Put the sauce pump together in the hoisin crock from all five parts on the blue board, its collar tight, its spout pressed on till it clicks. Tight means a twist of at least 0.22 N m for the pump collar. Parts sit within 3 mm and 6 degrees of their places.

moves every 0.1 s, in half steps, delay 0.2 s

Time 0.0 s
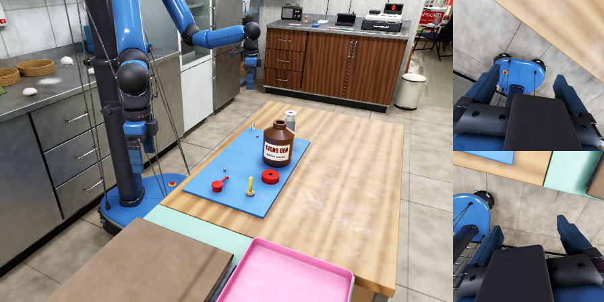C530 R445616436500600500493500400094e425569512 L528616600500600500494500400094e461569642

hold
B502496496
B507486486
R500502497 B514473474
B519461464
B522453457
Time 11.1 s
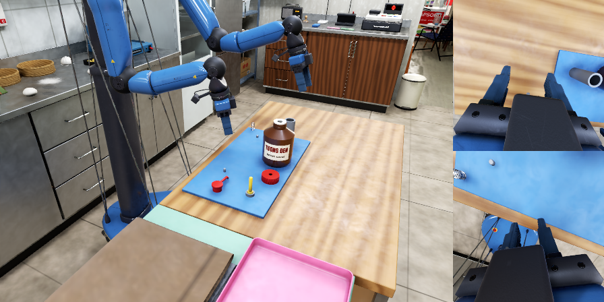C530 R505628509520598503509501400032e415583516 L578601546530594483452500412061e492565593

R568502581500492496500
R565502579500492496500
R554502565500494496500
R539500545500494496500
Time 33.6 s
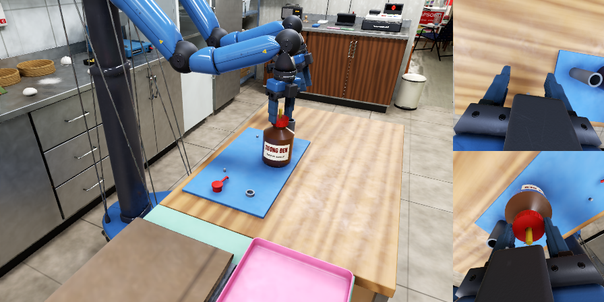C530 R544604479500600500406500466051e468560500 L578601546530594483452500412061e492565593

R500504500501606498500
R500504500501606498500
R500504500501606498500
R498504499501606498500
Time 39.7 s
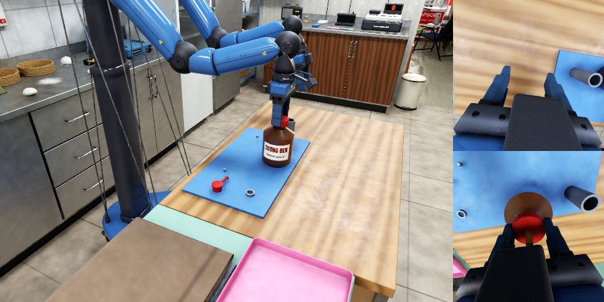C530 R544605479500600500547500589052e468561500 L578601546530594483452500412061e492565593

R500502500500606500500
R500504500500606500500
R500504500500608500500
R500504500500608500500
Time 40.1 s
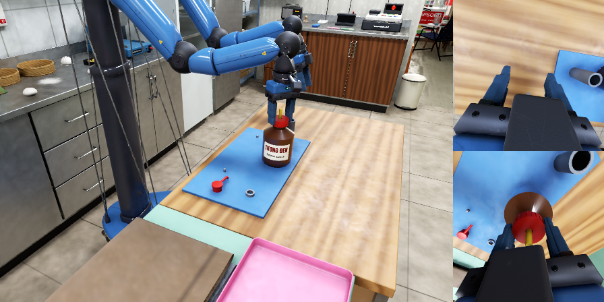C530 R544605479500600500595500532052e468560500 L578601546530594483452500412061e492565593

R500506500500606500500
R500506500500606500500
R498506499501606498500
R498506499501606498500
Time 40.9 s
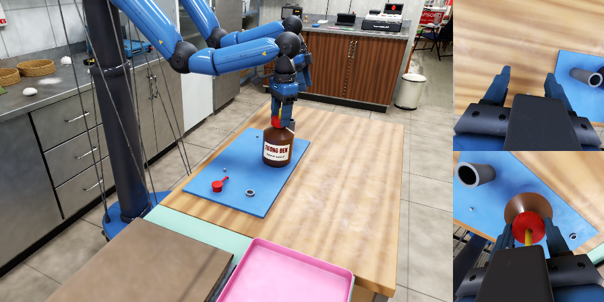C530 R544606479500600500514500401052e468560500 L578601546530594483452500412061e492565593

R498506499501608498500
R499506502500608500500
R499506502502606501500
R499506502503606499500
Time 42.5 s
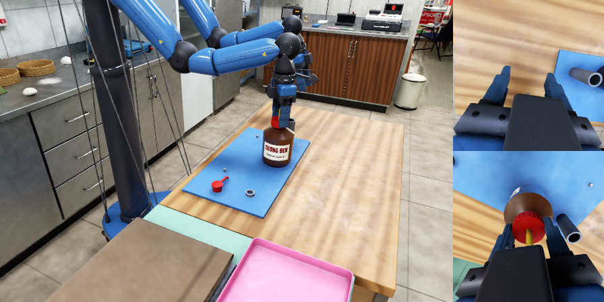C530 R544606479500600500489500599052e468560500 L578600546530594483452500412061e492565593

R500504500500504500500
hold
hold
hold
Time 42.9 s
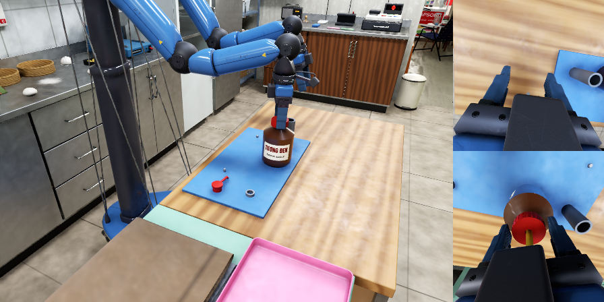C530 R544607479500600500507500600067e468561500 L578601546530594483452500412061e492565593

hold
hold
hold
R500500500500456500500
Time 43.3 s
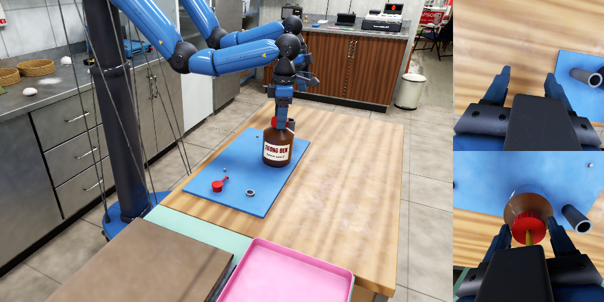C530 R544607479500600500507500600064e468561500 L578600546530594483452500412061e492565593

R500500500498412499500
R500500500498398499500
R499500502500398500500
R499500502500398500500
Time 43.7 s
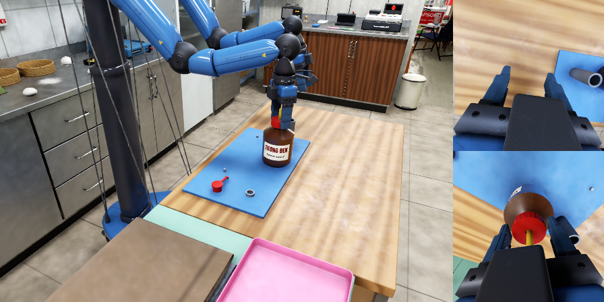C530 R544607479500600500465501594064e468561501 L578601546530594483452500412061e492565593

R498500499500398500500
R498500499500398500500
R500498500500398500500
R500498500500398500500
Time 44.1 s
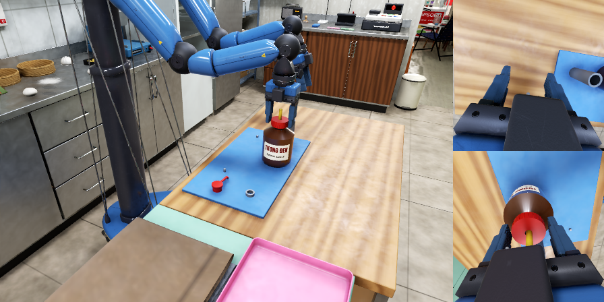C530 R544607479500600500409500540064e467561501 L578601546530594483452500412061e492565593

R500500500500398500500
R500500500498398499500
R500500500498398499500
R499500502499398502500
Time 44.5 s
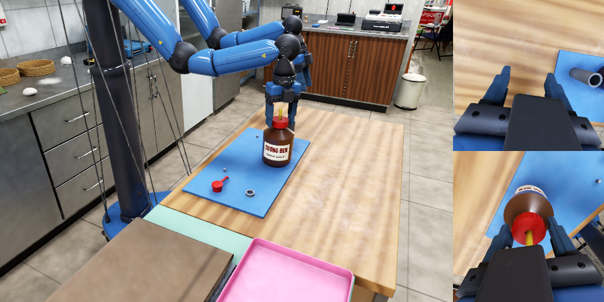C530 R544607479501600500411501455064e467561500 L578601546530594483452500412061e492565593

R499500502499398502500
R500498500500398500500
R498500499500398500500
R498500499500398500500
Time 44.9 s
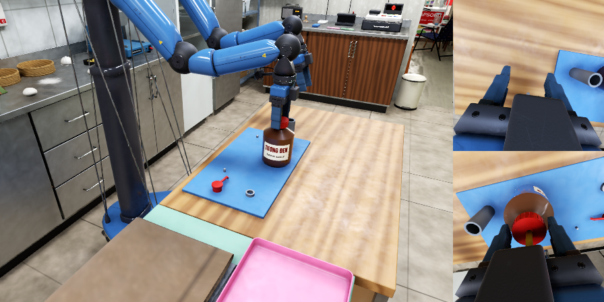C530 R544607479500600500460500408064e468561501 L578601546530594483452500412061e492565593

R500500500500398500500
R500498500498398499500
R500500500498398499500
R499500502500398500500
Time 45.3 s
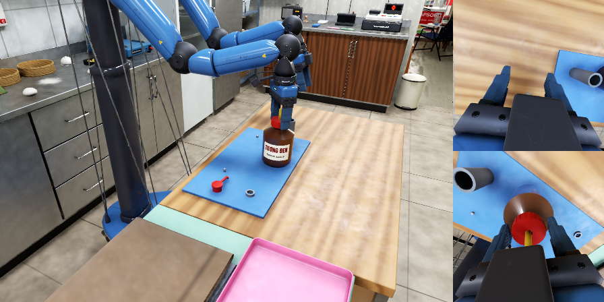C530 R544607479500600500537500407064e468561500 L578601546530594483452500412061e492565593

R500498500500398500500
R500500500500398500500
R498500499500396500500
R498500499498398499500
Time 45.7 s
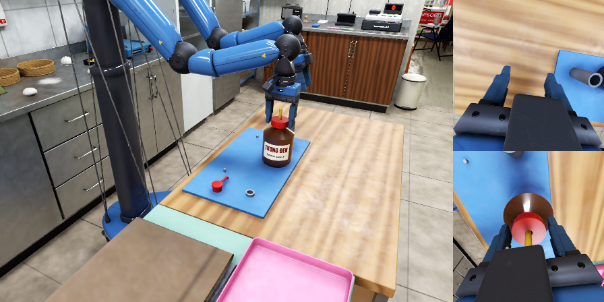C530 R544607479500600500592500461064e468561500 L578601546530594483452500412061e492565593

R500500500498398499500
R499500502500398500500
R499498502500404500500
R500500500500432500500
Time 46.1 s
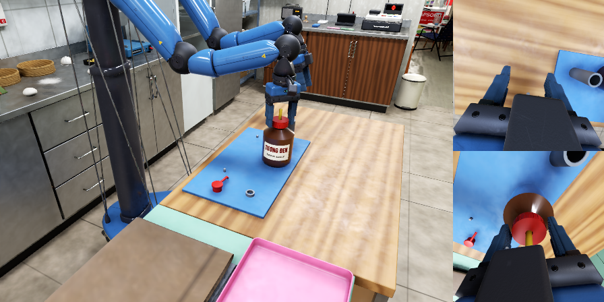C530 R544607479500600500592500538064e467561500 L578601546530594483452500412061e492565593

R500500500500464500500
R500498500500486500500
R500498500500496500500
hold
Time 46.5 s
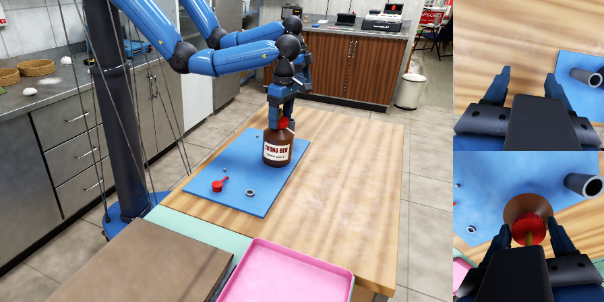C530 R544607479500600500567500574064e468561500 L578601546530594483452500412061e492565593

R498500499500500500478
hold
hold
hold
hold
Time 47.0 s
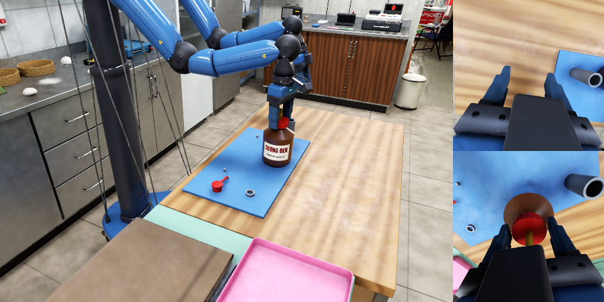C530 R544607479500600500566500575061e468561500 L578601546530594483452500412061e492565593

hold
hold
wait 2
R499500502500546500500
R499502502500590500500
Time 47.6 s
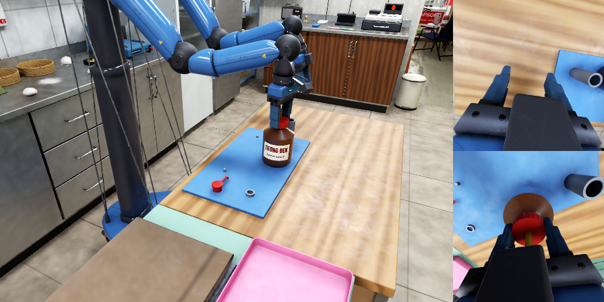C530 R544607479500600500567500575051e468561500 L578601546530594483452500412061e492565593

R500502500500602500500
R500502500500602500500
R500504500500602500500
R500504500500604500500
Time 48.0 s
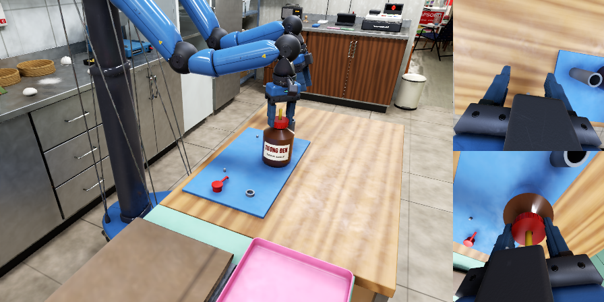C530 R544607479500600500599500511051e468561500 L578600546530594483452500412061e492565593

R500504500500604500500
R500506500500602500500
R500506500500602500500
R500506500500604500500
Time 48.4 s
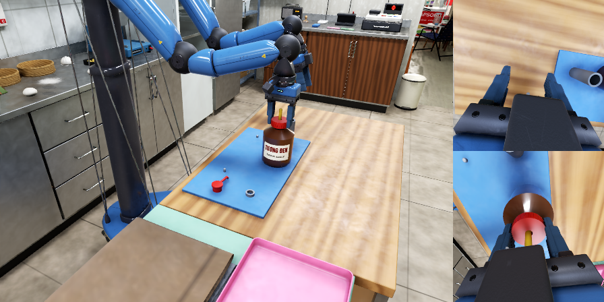C530 R544607479500600500583500444051e468561500 L578600546530594483452500412061e492565593

R500506500501604498500
R500508500501602498500
R500508500502602501500
R500508500502604501500
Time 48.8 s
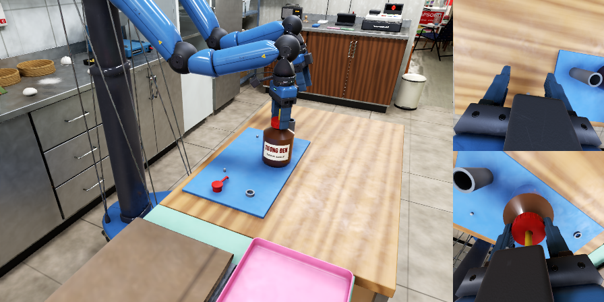C530 R544608479500600500518499402051e468561501 L578600546530594483452500412061e492565593

R500510500503604499500
R500510500503602499500
R500510500503602499500
R500510500501604498500
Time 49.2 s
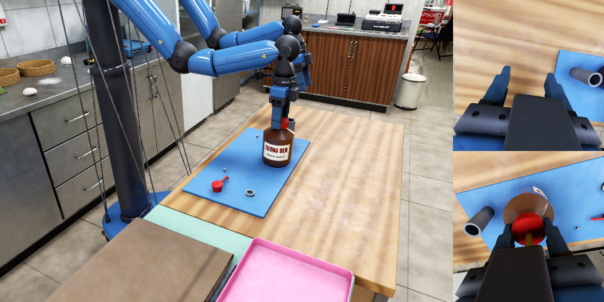C530 R544608479500600499442500418051e468561501 L578600547530594483452500412061e492565593

R500512500501604498500
R500512500501604498500
R500512500501602498500
R500514500501602498500
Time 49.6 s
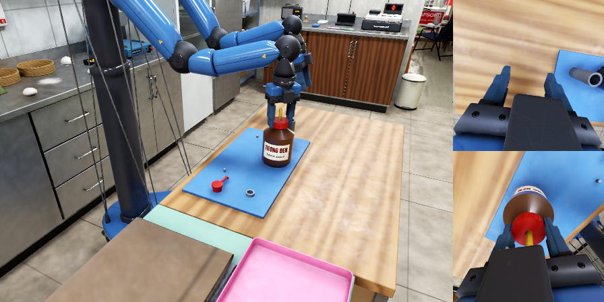C530 R544608479500600499401500484051e468561501 L578600547530594483452500412061e492565593

R500514500501604498500
R500514500501602498500
R500514500501590498500
R500514500501576498500
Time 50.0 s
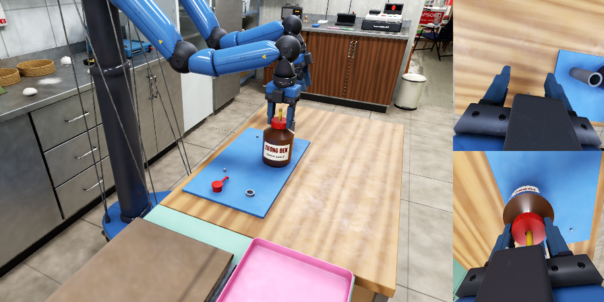C530 R544608479500600500419500559051e468560500 L578600547530594483452500412061e492565593

R500514500501558498500
R500514500500542500500
R500514500500532500500
R498514499500524500500
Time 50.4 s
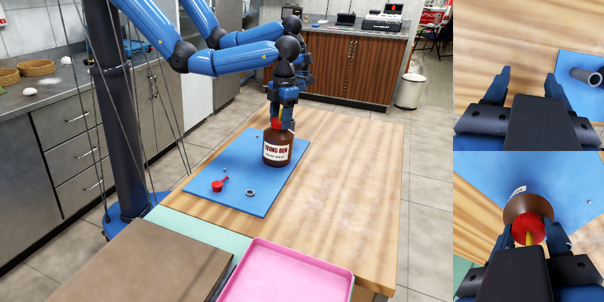C530 R544608479500600500459500591051e468561500 L578600547530594483452500412061e492565593

R498514499500516500500
hold
hold
R500506500
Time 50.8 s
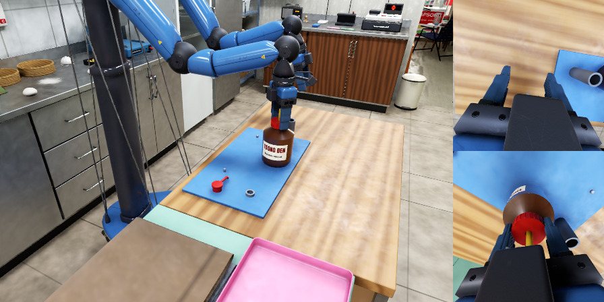C530 R544608479501600500471500596051e467561501 L578600547530594483452500412061e492565593

R499500502500502500514
R499498502500500500512
hold
hold
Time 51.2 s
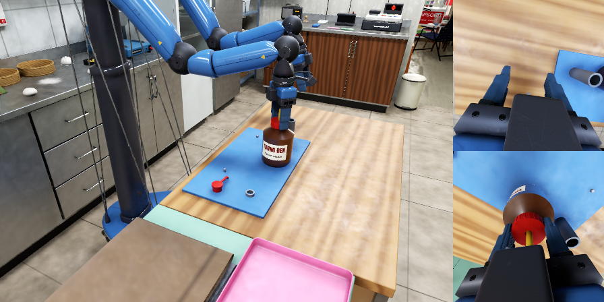C530 R544608479501600500472500596051e467561501 L578601546530594483452500412061e492565593

hold
hold
R500496500
R500474500499494502500
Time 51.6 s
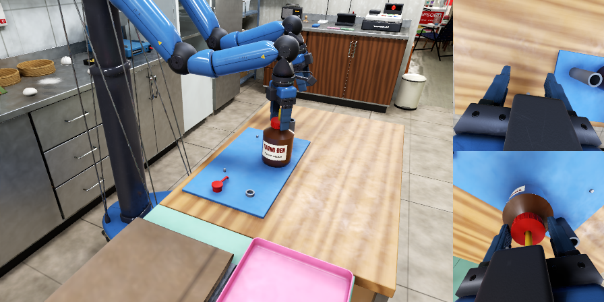C530 R543608479501600500472500596063e467561501 L578600546530594483452500412061e492565593

R496452495494484503500
R470460475491476504500
R442486451490468506488
R428512440489466508500
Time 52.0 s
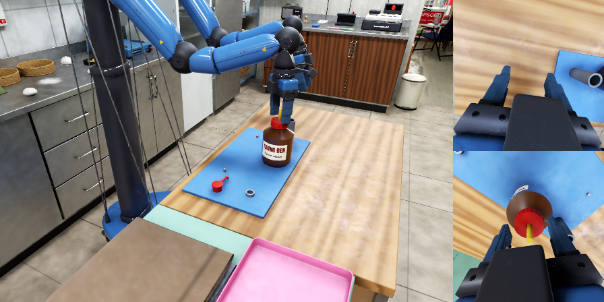C530 R543601478499600497464503593063e468561501 L578601546530594483452500412061e492565593

R424532438489466508500
R426542439489464508500
R430546439488466510500
R431550441488466510500
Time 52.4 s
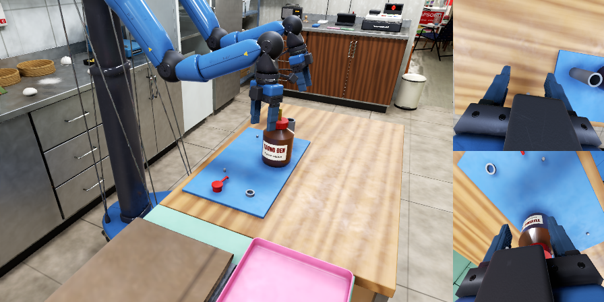C530 R527605465496599488441507580056e459567499 L578600546530594483452500412061e492565593

R434550445490466511500
R434552445489466512500
R432554444489466512500
R432554444491466513500
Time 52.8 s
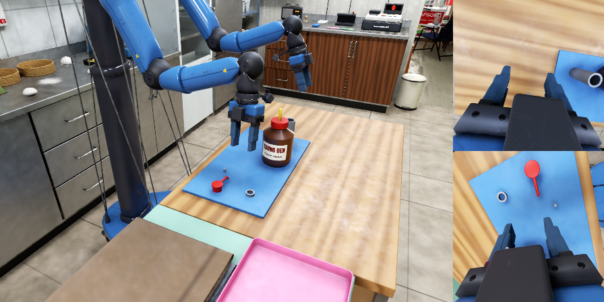C530 R510618451492597478419507558051e444575499 L578601546530594483452500412061e492565593

R437550447491468513500
R448542457492474511500
R462532469494482508500
R481516485495490504500
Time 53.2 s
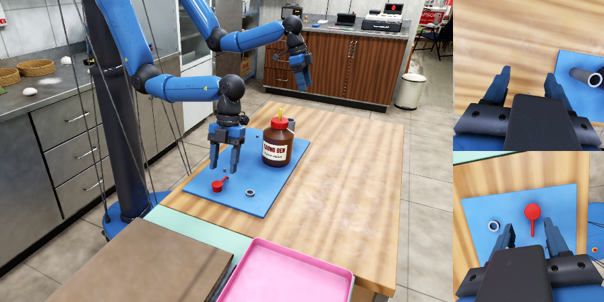C530 R497628440490595470408502539051e437578500 L578600546530594483452500412061e492565593

hold
hold
R500500500
hold
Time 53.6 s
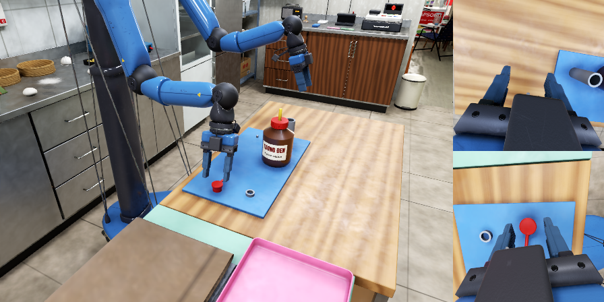C530 R494631437489594467405500532051e434579501 L578601546530594483452500412061e492565593

R502512496
R503524495
R503526495
R501522498
R500512500
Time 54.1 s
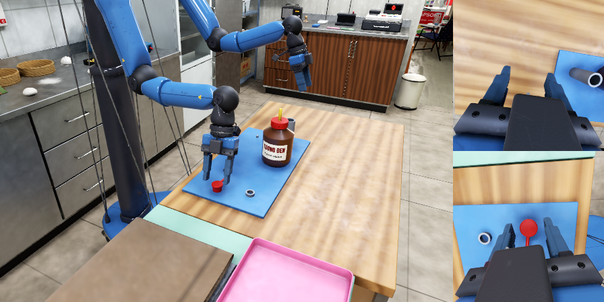C530 R494635436489594467405500533051e435578500 L578601546530594483452500412061e492565593

hold
R500500500
R500500500502500501470
hold
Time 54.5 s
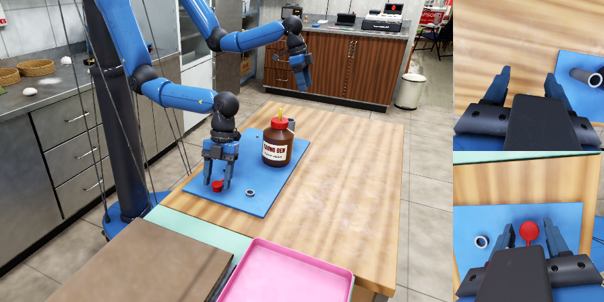C530 R494637436489594467405500533051e435578500 L578601546530594483452500412061e492565593

hold
hold
hold
hold
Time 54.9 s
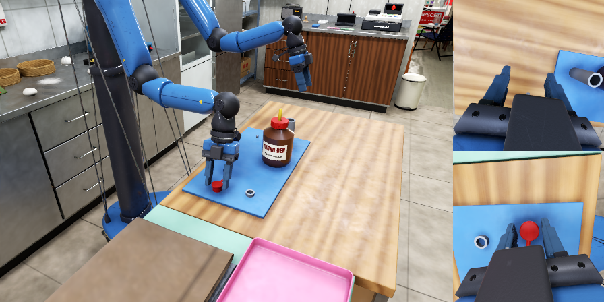C530 R494637436489594468405500533036e435578500 L578601546530594483452500412061e492565593

hold
hold
R504478505498498499500
R511452508498494499500
R522432518500486500500
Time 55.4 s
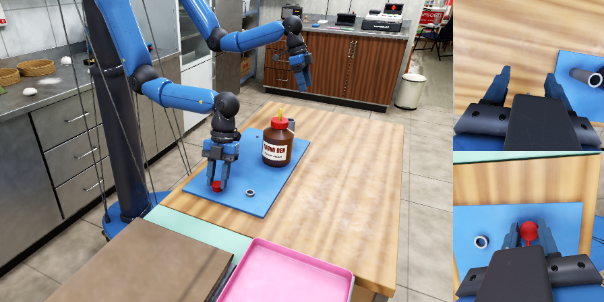C530 R494637436489594468405500533031e435578500 L578601546530594483452500412061e492565593

R533422528500478500500
R539418534498476499500
R542416536499476497500
R546418538501476498500
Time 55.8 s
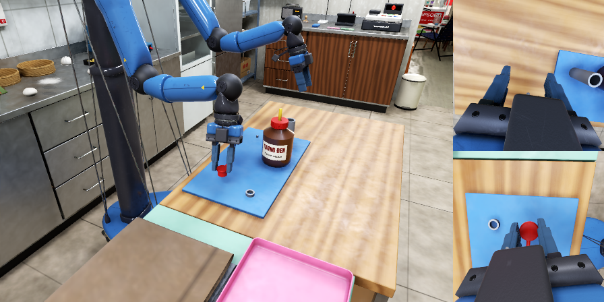C530 R499623440493594466403501522031e436578501 L578601546530594483452500412061e492565593

R547422540500474500500
R552426543498474499500
R556430545498476499500
R560436549500476500500
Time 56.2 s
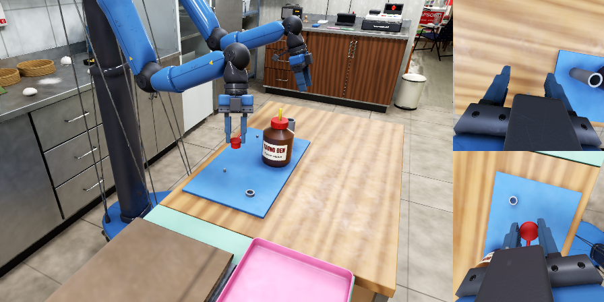C530 R509605449501594465400502503031e441577502 L578601546530594483452500412061e492565593

R564444554500474500500
R567456558500474500500
R572470560500474500500
R574484561502474501500
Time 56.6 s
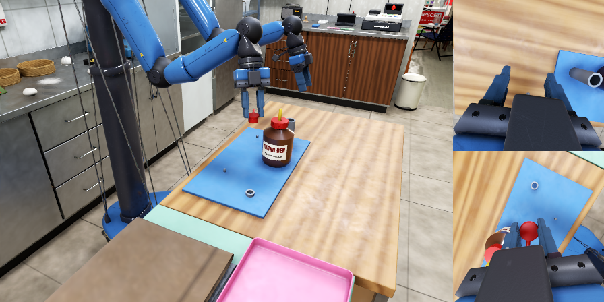C530 R523591460508593465401502483031e451573503 L578601546530594483452500412061e492565593

R570494559503476504500
R556502548503482504500
R540506535502486501500
R520504517
